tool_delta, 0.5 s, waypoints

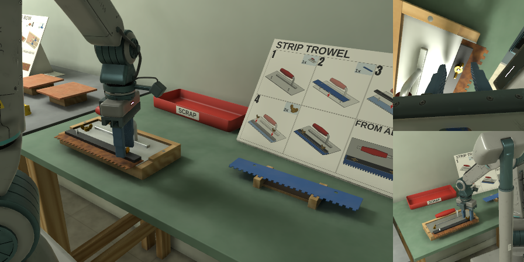R -159 338 680, 0 100 0, -17 0 -98, 42. Base. Camera 396, 1 40 92, 100 -1 0

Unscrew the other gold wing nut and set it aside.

R500500499500500563500 B500500500
